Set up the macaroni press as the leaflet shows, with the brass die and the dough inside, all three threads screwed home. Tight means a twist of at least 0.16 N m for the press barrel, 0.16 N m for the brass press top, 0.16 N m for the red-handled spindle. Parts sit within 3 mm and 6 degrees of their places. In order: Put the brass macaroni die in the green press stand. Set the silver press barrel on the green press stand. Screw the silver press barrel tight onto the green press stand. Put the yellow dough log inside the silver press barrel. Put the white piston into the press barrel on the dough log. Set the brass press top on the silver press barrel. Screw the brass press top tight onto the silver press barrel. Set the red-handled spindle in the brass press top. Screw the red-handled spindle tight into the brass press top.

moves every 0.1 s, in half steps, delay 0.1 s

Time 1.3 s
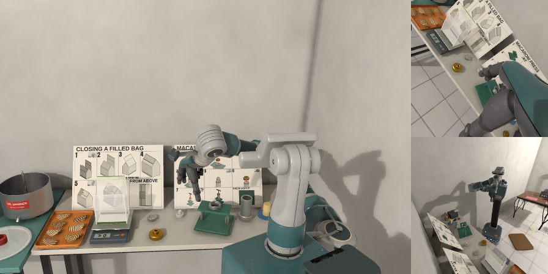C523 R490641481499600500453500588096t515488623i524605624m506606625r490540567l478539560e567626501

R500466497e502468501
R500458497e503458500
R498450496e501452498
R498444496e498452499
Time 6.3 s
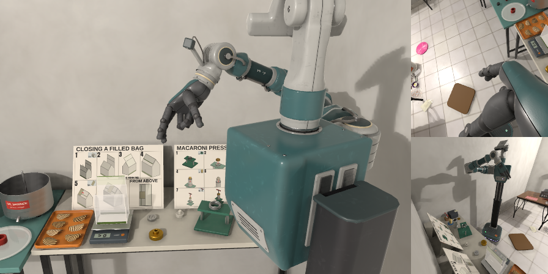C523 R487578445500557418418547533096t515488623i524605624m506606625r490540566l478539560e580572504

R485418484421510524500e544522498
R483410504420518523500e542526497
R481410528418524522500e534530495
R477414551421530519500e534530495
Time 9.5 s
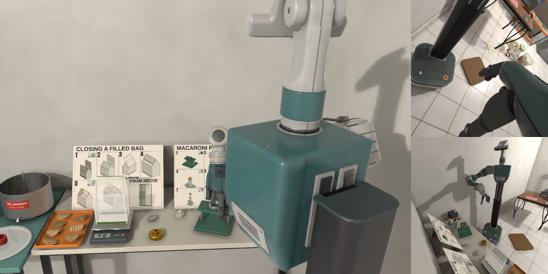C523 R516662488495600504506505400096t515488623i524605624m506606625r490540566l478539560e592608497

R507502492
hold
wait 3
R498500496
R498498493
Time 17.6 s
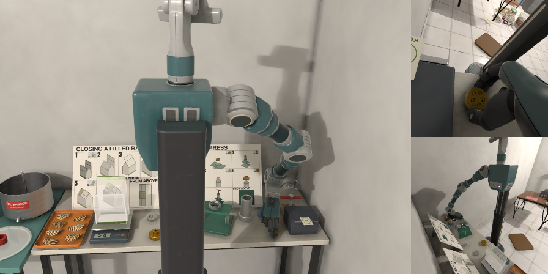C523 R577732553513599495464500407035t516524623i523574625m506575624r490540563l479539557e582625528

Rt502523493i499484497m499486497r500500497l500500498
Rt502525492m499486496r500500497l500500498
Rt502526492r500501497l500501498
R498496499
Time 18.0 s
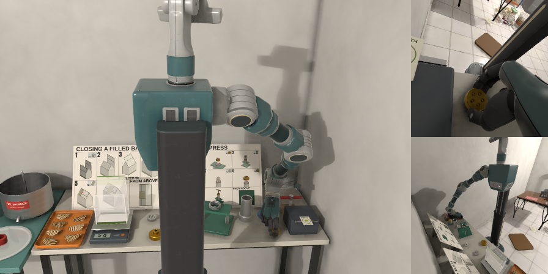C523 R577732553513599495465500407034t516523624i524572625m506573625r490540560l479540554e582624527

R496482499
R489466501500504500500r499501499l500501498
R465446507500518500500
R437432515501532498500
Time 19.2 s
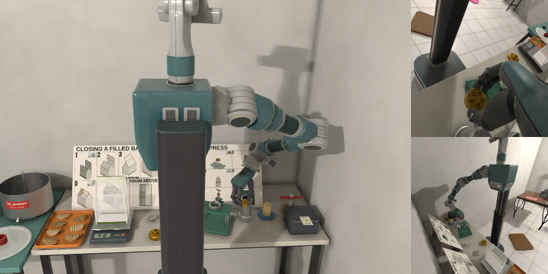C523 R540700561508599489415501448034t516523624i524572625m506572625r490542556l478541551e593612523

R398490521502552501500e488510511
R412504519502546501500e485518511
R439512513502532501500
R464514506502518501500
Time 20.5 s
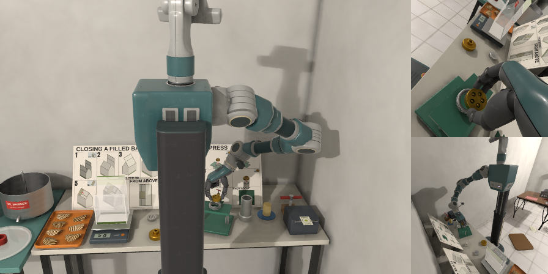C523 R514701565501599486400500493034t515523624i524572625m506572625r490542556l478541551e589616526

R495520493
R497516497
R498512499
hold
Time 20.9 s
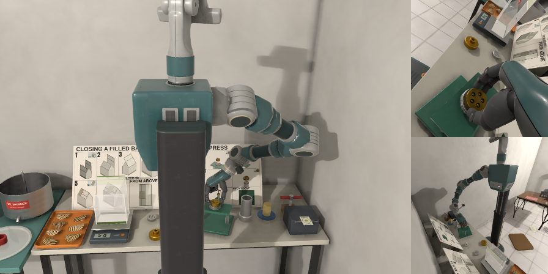C523 R513705565501599486400500493033t515523624i524572625m506572624r490542556l478541551e587619526

R500506497
hold
hold
R498498499500500500500i498486496m501489497r500501499
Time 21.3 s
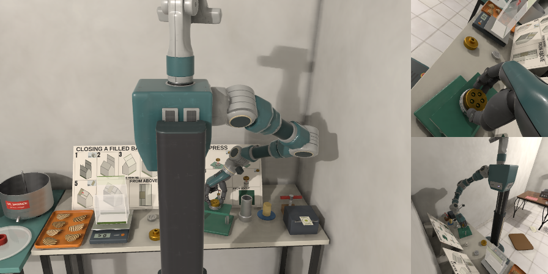C523 R512705565500599486400499493033t516523624i524571625m506571624r490542556l478541551e587619526

hold
hold
hold
hold
R498500496t501518496i498491498m500492498
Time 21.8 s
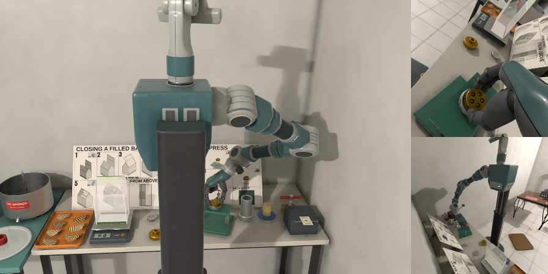C523 R512705565500599486400499493034t516523624i524571625m507572624r490543556l478541551e587619526

Rt500504500i500498500m500498500
Rt500499500i500501500m500501500
Ri500502500m500502500
Rt500499499i500502500m500503500
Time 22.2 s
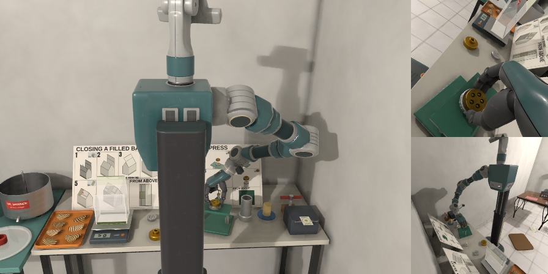C523 R512705565500599486400499493037t515520625i524573625m507573625r490543556l478541551e587619526

Rt500499500i500502500m500502500
Rt500493500i500506500m500506500r500499502l500499501
Rt500492500i500507500m500506500r500498506l500498505
Rt500494500r500499504l500499504
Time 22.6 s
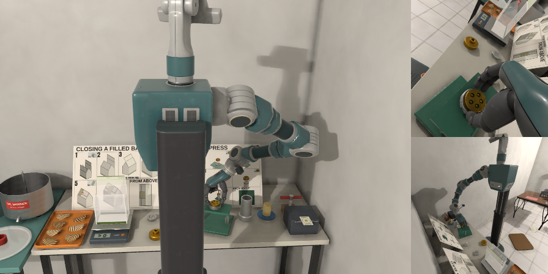C523 R512705565500599486400499493047t515516624i524578625m507578625r490542557l478541552e587619526

hold
Rr500500502l501500502
hold
Rr500500502l500500502
Rm500500501r500500502l500500502
Rr500500502
Rr500500502l500500502
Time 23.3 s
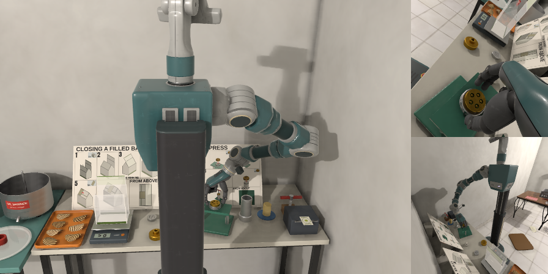C523 R512705565500599486400499493054t515512624i524581625m507581625r490541563l478540558e587619526

Rr500500502
R498496499t500497500i500504500m499504500
R500484497500500497500t500496500r500499501l501499501
R508470499501500498500t500497500
R530454508504504498500
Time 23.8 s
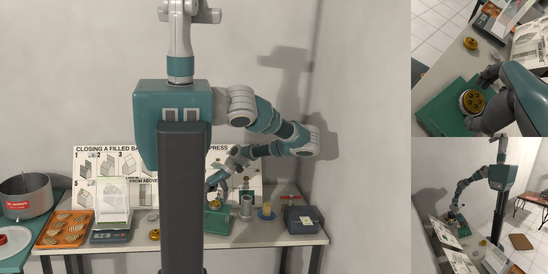C523 R513703565501599486400500493060t515509624i524584625m506584626r490540566l479539560e588619526

R555450516506508500500
R579464525508510499500
R593484530511512499500
R599500532511514499500
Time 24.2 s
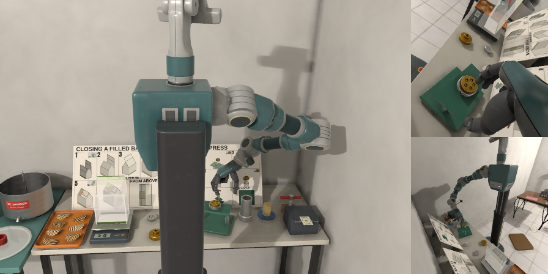C523 R526695570501600492400501499061t515509624i524585625m506585626r490540566l479539560e595611521

R595510531511514499500
R583518526510512498500
R565522519507508498500e504496493
R536524510504504498500
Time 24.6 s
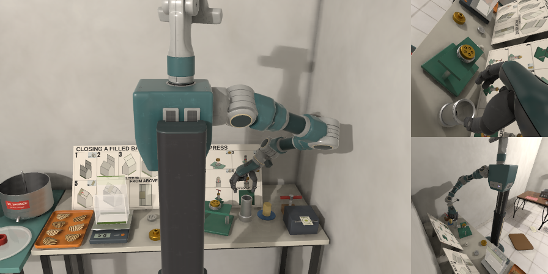C523 R546698577501600499400501508061t515509624i524585625m506585626r490540566l479539560e599607515

R515520505
R501512498
hold
hold
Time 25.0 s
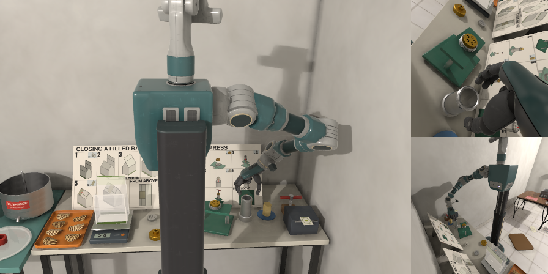C523 R549702578501600500400501509061t515509624i524585625m506585626r490540566l479539560e598608516

R494504495500502500500t500501500i500499500m500499500
R488512495
R487522494
R490528494502500501500
R492528493
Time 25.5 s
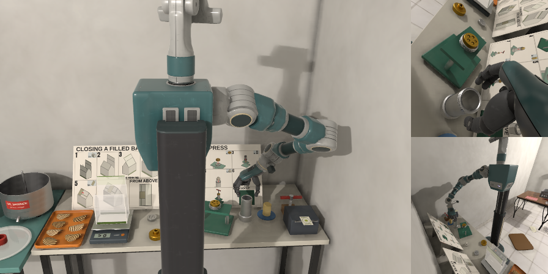C523 R548704578501600500401501510060t515509624i524584625m506584626r490540566l479539560e597610516

R495524496
R496520499
R498514499
R498506499
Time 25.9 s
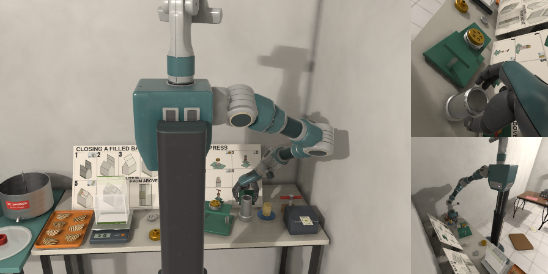C523 R547710577500600500401500510059t515509624i524584625m506584626r490540566l479539560e595614516

R497502497
hold
hold
Rt500503500i500497500m500497500
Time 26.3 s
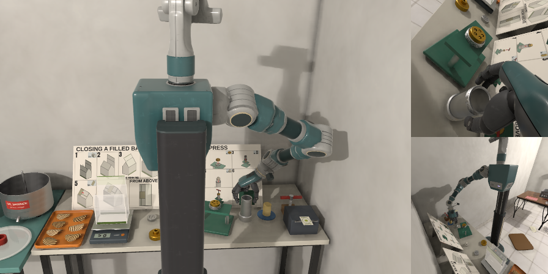C523 R547711577500600500401500510059t515509624i524584625m506584626r490540566l479539560e595614516

Rt500505500i500495500m500495500
Rt500505500i500495500m500495500
Rt500505500i500495500m500495500
Rt500499500i500495500m500494500
Rt500499500i500495500m500494500
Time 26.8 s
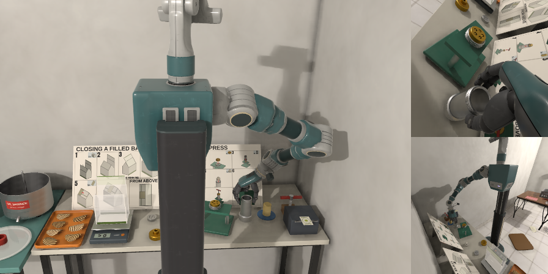C523 R547711577500600500401500510049t515514624i524578625m506578626r490540566l479539560e595614516

Ri500495500m501494500
Ri500495500m501494500
Ri500495500m500500499
Rt500508500i499498500m500497499l500500499
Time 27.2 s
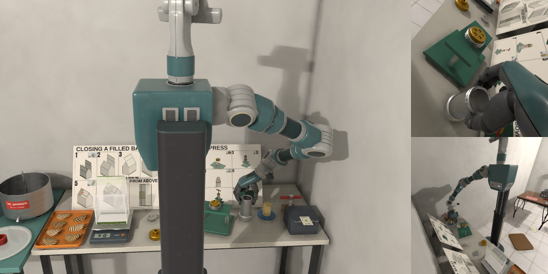C523 R547711577500600500401500510045t515512624i524572625m507572626r490540566l479539560e595614516

Rt501520497i499494498m499492497r500500498l500500498
Rt502529494i498489497m499487496r500500497l501500497
Rt502529493i498486496m499485495r500500497
R497494497t502530493i498484496m500483494r500500497l501501497
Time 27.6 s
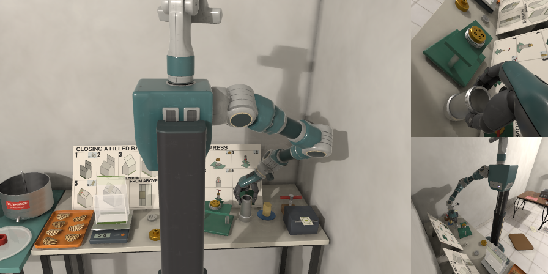C523 R547711577500600500401500510041t515515624i524572625m506572625r490540564l479539558e595614516

R497480497t502529493r500500497
R496460499m500484495r500500497l500500498
R489428498500490500500t502530493r500500497l500500498
R480400493500478500500
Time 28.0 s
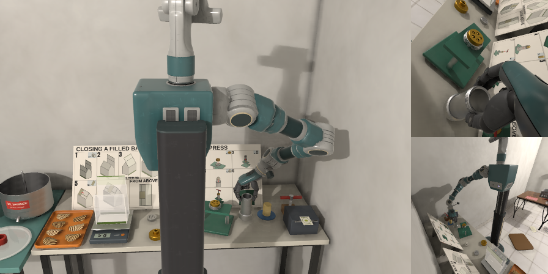C523 R547707577500600500401500510041t515515624i524571625m506571625r490540561l479539555e596612516

R469384490500466500500r500501498l500501498e519450506
R459386486499454502500e510460516
R446408483497438500500
R434434478497424500500r499501498l500501499
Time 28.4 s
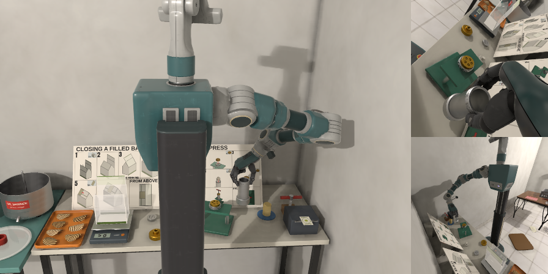C523 R541685575500600501401500486041t515515624i524571625m506571626r491541558l479540553e600603517

R429456476497416500500
R429470476497414500500
R427480474497414500500r500502499l500501499
R429486476499416502500e439522571
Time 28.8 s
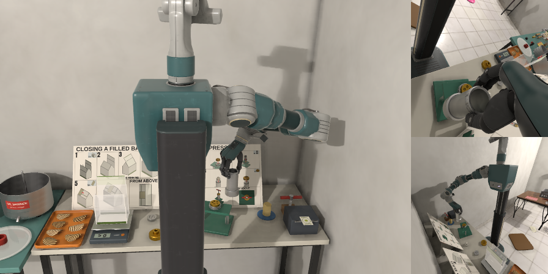C523 R528675570500600500425500434041t515515624i524571625m506571626r490541556l478541552e593606528

R434490478500424500500e440514567
R445492482498436499500
R461494485498454499500
R475496489500472500500
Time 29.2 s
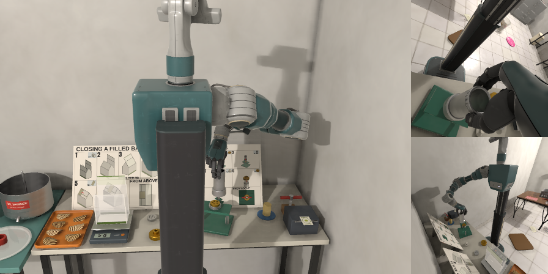C523 R515673566500600500472500404041t515515624i524571625m506571626r490543556l478542551e580610542

R488498492500486500500
hold
hold
R501516496502500501500
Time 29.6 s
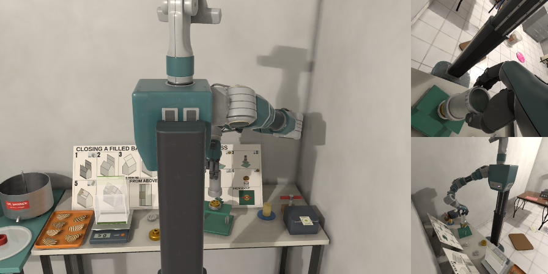C523 R512672565500600500485500401041t515515624i524571625m506571626r490543556l478542551e577611544

R505534491503500503500
R505542491
R501536496
R498532499
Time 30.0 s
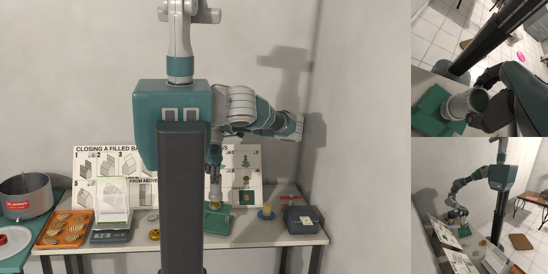C523 R513678564499600501485501401041t515515624i524571625m506571626r490543556l478542551e577614543

R497528497
R498524496
R500516497
R500508497
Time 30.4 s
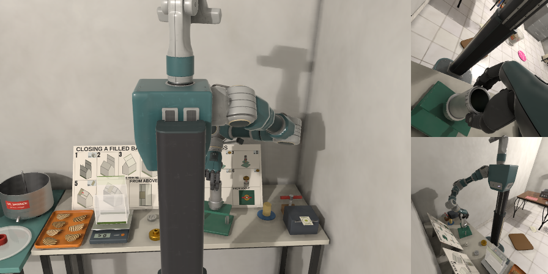C523 R513685564499600501485501401041t515515624i524571625m506571626r490543556l478542551e576616542

hold
hold
R498498499500524500500t502526494i499488497m500487495
R498498499500550500500t502523495i499489498m500488496
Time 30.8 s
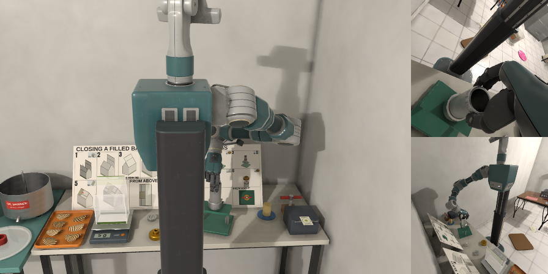C523 R513686564498600501485501401041t514515624i524571625m506571626r490543556l478542551e576617542

R498500499502580501500t501521496i499490498m500489496e545492457
R498500499503602500500t502520496i499491498
R498500499501614498500t502519497m499489497
R500500500501616498500t503518497m499489497
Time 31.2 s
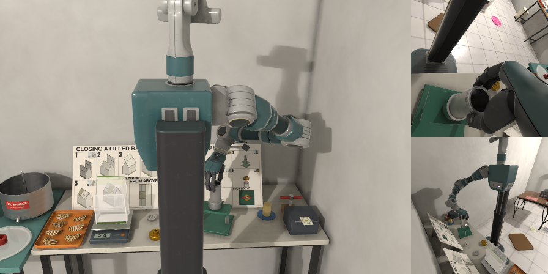C523 R512686564499600502437501423041t513515624i524572625m506572626r490543556l478542551e584615533

R500500500503610500500t503517497i499492498m500490497
R500500500503604500500t503516498
R500500500502598501500t503516498
R498500499502590501500e521506439
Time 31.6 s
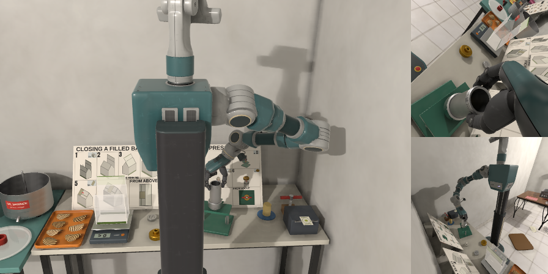C523 R512686564501600502400501492042t514515624i525572625m506572626r490543556l478542551e595612520

R500500497503586500500e506536429
R500500497501586498500i498492499
R500502497501584498500e487550441
R498502496501586498500
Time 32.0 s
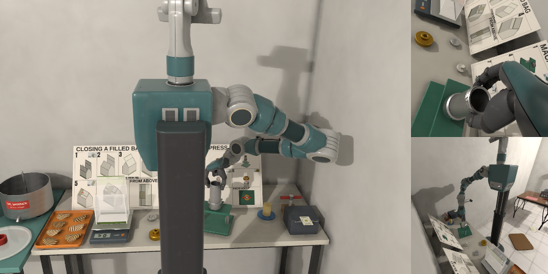C523 R512686565501600501416501554042t514515624i524572625m506572626r490543556l478542551e597616507

R498502496501600498500
R498502496501612498500
R498502496501616498500
R497502495500610497500
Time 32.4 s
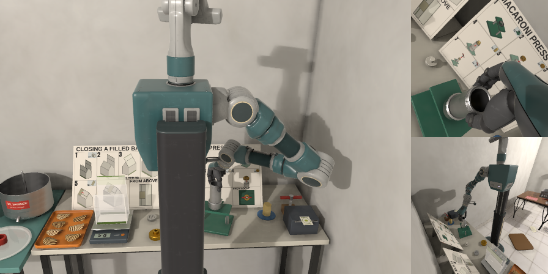C523 R513686566501600499471501596042t514515624i524572626m506572626r490543556l478542551e588634494

R497502495500590497500
R495502493500562497500
R495502493500532497500t504515498
hold
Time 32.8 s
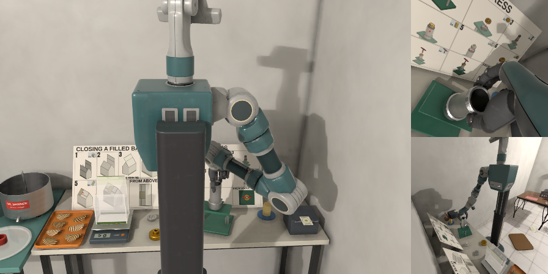C523 R513686566501600499535501594042t514515624i524572626m506572626r490543556l478542551e567651488

hold
R498498496500496500500t503514498m499491497
R503496497500490500500t501506499i500496499m500496499
R503498497500476500500t499500500i500501500m500501500
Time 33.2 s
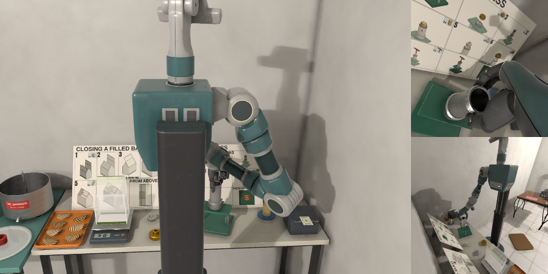C523 R513686566501600499539501592042t516515624i524573626m506572626r490543556l478542551e565652488

R501498498500458500500t498499500e563460507
R498498499499426502500t498499500i500501500m500502500
R497500500500398503500t499498500i500502500m500503500
R496500499500386503500t499496500i500503500m500504500
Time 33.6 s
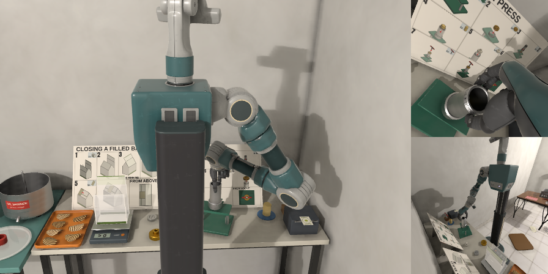C523 R514686566502600499516501599045t516514624i524575626m506573626r490543556l478542551e578643490

R495498496497386503500t500496500i500508500m500508500r500498504l500498504
R496496499497400503500t500499500r500499504l500499503
R497496500499414504500t500501500i500503500r500498507l501498505
R497498500499420504500l500500503
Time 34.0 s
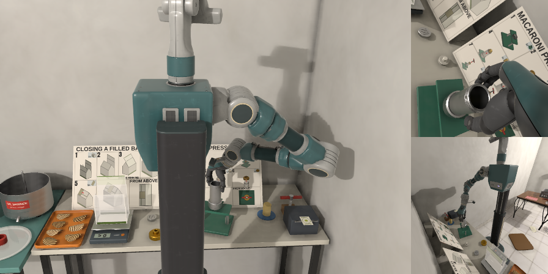C523 R513686565502600500433501575056t515510624i524582626m506581626r490542559l478541554e595622501

R498498499499420504500r500500503l500500503e508454555
R497498497500420503500r500500502l500500502
R497498497499416502500r500500502
R494500495497404500500
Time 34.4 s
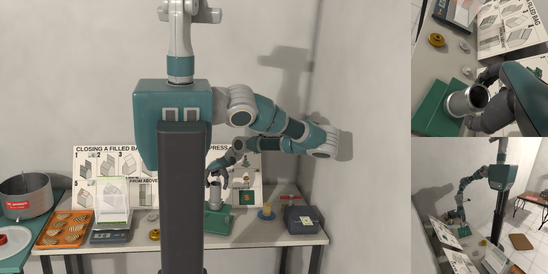C523 R513686565501600501403500525056t515511624i524582626m506582626r490541564l478540557e597613512

R493498496499394502500r500500501l501500501
R494498495499388502500
R495498496497386500500
R497500495497384500500l500499501
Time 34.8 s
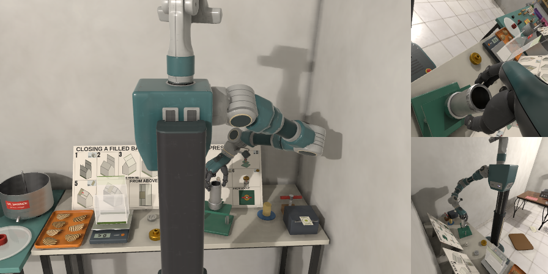C523 R513686565500600501412500452056t515511624i524582626m506582626r490541565l479540559e589617524

R497498495498388499500e439502577
R498498496498410499500
R498498499500436497500
R498500496500466497500
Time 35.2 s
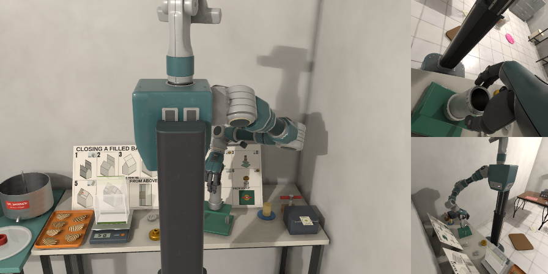C523 R513686564499600501470500404056t515511624i524582626m506582626r490541566l479539560e577619539

hold
R498498499498498499500
hold
hold
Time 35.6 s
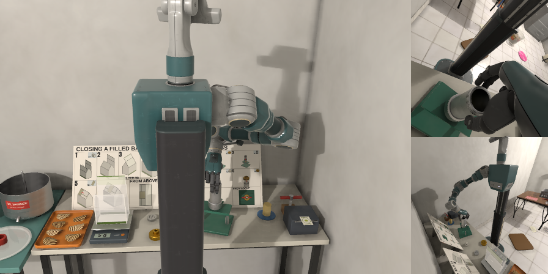C523 R513686564500600500485500401056t515511624i524582626m506582626r490541566l479539560e575619541

R497500497501506498500t500503500i500497500m500496500
R494500498501512498500t500509500i500492500m500490500
R497498497500526500500t500512500i500488500m500487500
R497498497500544500500t500507500i500487499m500487499
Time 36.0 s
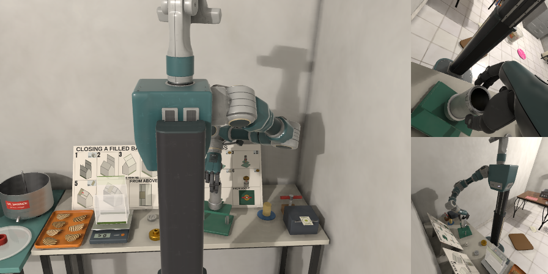C523 R513686564500600500481500402048t515515625i524579626m506578626r490541566l479539560e575619541

R498500499503572500500t501502500i499498500m500498499e542492460
R500500500503600500500t502508499i499498499m500497498r500500499l500500499
R502500501503612500500t503515497i499496498m500496497r500500497l501500497
R502500501503614500500t503516497i499493498m500493497
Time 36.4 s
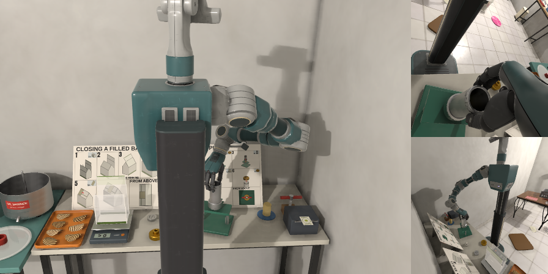C523 R512686564501600500436501423043t514516625i524574626m506573626r490540565l479539559e583618533

R502500501503614500500r500500497l501501497
R502500501503612500500t503513498i499492499m500492498r500500497e550466435
R500498500502602501500t502513498i499491499l500500498
R500498500503592503500r500500497l500500498e522504434
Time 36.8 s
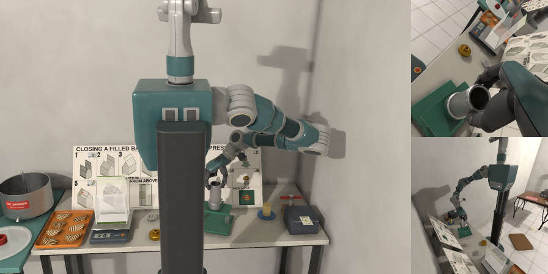C523 R512686565501600500400501496041t515518624i524575625m506574625r490540561l479540556e595614518

R498500499503588500500e505540420
R500500497504588498500r500501497l500501498e491554421
R500500497501586498500
R500500497501592498500
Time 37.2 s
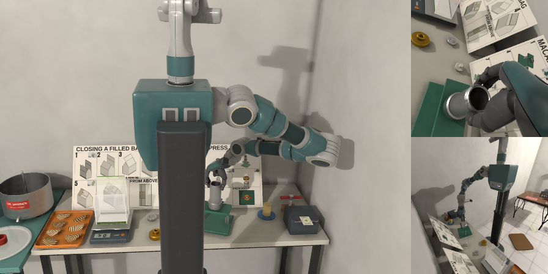C523 R513686565500600500419500558041t516517624i524575626m506573625r490541558l479540553e596619503

R498500499503604497500r499501499l500501499e433598424
R500500497503614497500
R500500497503618497500
R498500496503602497500r500501499l500501499
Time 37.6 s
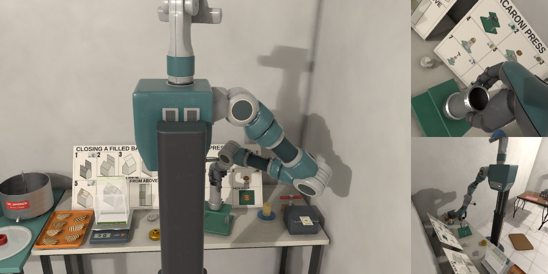C523 R513686565499600500480500598041t516517624i524574626m507573625r490542557l478541552e583638488

R498500496501578498500
R497500497500548497500
hold
hold
